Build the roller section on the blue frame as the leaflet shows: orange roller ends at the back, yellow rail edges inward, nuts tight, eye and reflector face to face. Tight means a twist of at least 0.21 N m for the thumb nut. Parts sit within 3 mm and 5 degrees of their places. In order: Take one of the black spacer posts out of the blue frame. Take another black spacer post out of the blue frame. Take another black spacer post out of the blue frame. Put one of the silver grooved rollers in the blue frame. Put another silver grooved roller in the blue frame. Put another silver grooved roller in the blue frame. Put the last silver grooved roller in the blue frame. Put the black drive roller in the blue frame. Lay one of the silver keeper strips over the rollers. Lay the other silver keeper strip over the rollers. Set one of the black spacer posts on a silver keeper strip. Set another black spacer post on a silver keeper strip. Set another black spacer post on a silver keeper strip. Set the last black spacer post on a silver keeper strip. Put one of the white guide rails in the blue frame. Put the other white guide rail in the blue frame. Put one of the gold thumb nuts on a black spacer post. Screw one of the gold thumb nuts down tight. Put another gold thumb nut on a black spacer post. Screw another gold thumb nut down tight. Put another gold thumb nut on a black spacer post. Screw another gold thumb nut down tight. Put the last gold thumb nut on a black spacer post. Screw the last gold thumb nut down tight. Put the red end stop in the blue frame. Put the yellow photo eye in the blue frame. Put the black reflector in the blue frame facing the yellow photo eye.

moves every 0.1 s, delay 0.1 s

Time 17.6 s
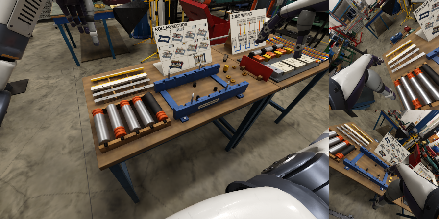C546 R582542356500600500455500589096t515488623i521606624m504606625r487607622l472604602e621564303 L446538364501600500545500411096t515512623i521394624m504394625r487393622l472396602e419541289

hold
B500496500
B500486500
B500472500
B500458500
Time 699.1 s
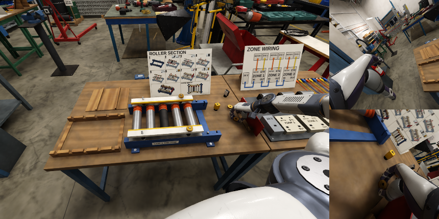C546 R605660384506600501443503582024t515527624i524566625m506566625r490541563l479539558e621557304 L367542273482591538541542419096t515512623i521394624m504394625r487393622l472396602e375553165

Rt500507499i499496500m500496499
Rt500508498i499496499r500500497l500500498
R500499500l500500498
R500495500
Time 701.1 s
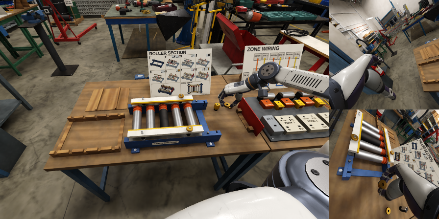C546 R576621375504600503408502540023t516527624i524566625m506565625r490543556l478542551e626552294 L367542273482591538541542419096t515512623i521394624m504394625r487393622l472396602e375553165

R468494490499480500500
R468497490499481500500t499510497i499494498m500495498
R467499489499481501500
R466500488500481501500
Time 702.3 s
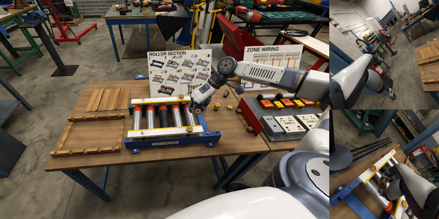C546 R537620362501600504408502462023t515527624i524565625m506565625r490543556l478542551e613557315 L367543273482591538541542419096t515512623i521394624m504394625r487393622l472396602e375553165

R465499488500480500500 Le499503502
R465499488500481500500e474500524
R467501488500481500500 Le499503502
R466499488500481501500e471499523
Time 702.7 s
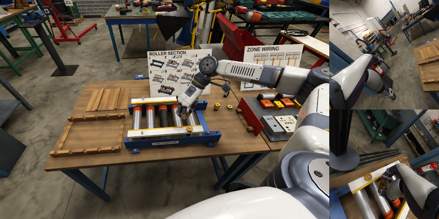C547 R523619357500600504421502439023t515527624i524565625m506565625r490543556l478542551e603558325 L367543273482591538541542419096t515512623i521394624m504394625r487393622l472396602e375553165

R467500489500481500500
R467498491500481500500
R467499490500481500500
R467499490500481500500
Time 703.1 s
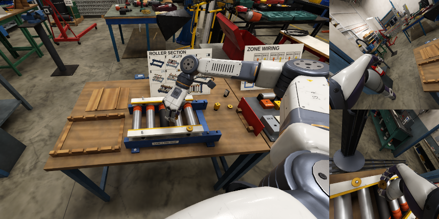C547 R510618353499600504440502420023t515527624i524565625m506565625r490543556l478542551e591557334 L367542273482591538541542419096t515512623i521394624m504394625r487393622l472396602e374553166

R467498490500481500500
R467499491500481500500e460499516
R465500490500481500500
R464502490500481500500
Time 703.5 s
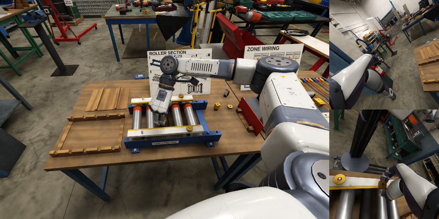C547 R497618349498600503463502407023t515527624i524565625m506565625r490543556l478542551e576558341 L367542273482591538541542419096t515512623i521394624m504394625r487393622l472396602e374553165

R463505489500483500500
R464508489500487500500
R469510490500491500500e464504505
R477511492500494500500 Le500501500
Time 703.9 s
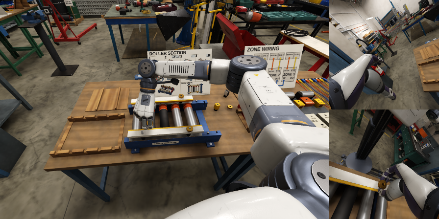C546 R484620345497600503484502401023t515527624i524565625m506565625r490543556l478542551e559560345 L367543273482591538541542419096t515512623i521394624m504394625r487393622l472396602e375553165

R485510495
R492508497
R497506499
R499502500
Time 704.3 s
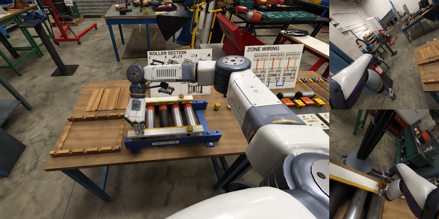C546 R475624342497600502491502400023t515527624i524565625m506565625r490543556l478542551e551561346 L367542273482591538541542419096t515512623i521394624m504394625r487393622l472396602e375553165

hold
Rt500510498i499495499
hold
hold
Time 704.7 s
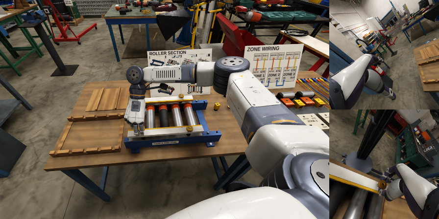C547 R475625342497600502491502400023t515527624i523565625m506565625r490543556l478542551e550561346 L367542273482591538541542419096t515512623i521394624m504394625r487393622l472396602e375553165

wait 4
R499500499
hold
R500502499
R500503499
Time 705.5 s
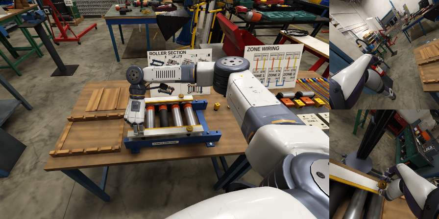C546 R474625342497600502491502400023t515527624i523565625m506565625r490543556l478542551e550561346 L367542273482591538541542419096t515512623i521394624m504394625r487393622l472396602e375553165

R500504499
R499503499
R500503500
R500502500
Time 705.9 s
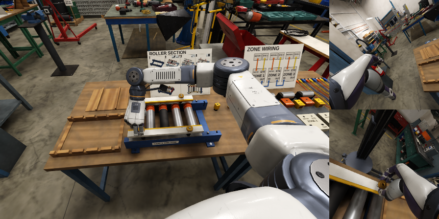C546 R474626342497600502491502400023t515527624i523565625m506565625r490543556l478542551e550562345 L367542273482591538541542419096t515512623i521394624m504394625r487393622l472396602e375553165

hold
R500501500
hold
hold
